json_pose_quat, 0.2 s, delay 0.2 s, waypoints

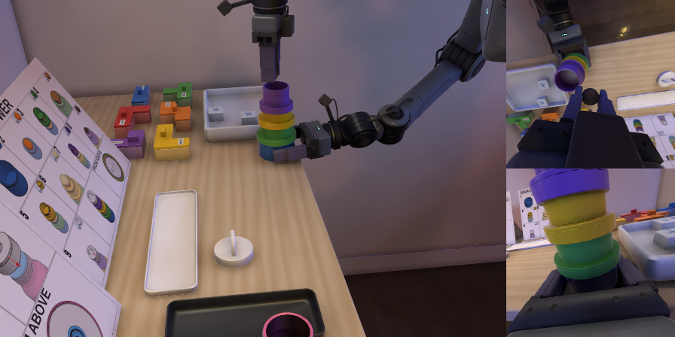R 479 -18 20, 86 51 -9, 51 -86 0, 81. L 470 32 218, 0 0 -100, -9 100 0, 31. Base. Camera 156 955 557, 31 -81 -50, -94 -35 -3
{"right": {"position": [0.479, -0.018, 0.020], "rotation": [0.179, -0.711, -0.195, -0.651], "gripper": 0.081}, "left": {"position": [0.470, 0.032, 0.218], "rotation": [0.001, 0.047, -0.999, 0.000], "gripper": 0.031}, "base": [0.000, 0.000, 0.000]}

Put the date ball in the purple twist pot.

{"right": {"rotation": [0.177, -0.711, -0.194, -0.652], "gripper": 0.073}, "left": {"position": [0.473, 0.000, 0.212], "rotation": [0.001, 0.100, -0.995, 0.000], "gripper": 0.029}, "base": [0.000, 0.001, 0.001]}
